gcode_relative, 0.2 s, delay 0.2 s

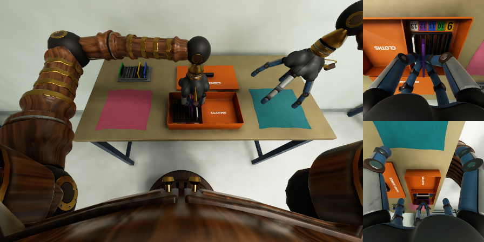R 520 -418 1060, 0 22 -97, -71 68 16, 195, tips 0 -110 179, 109 0 179, 0 109 179, -109 0 179. L 517 -55 967, 3 0 -100, -71 71 -2, 10, tips 0 15 178, 15 -1 179, 1 -14 179, -14 1 179. Base. Head 0 61. Camera 102 -3 1525, 48 0 -88, 0 -100 0

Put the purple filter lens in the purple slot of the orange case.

T2 G91 G1 X-1.3 Y-1.1 Z-18.9 A-0.1 B-1.9 C0.2 S0.0
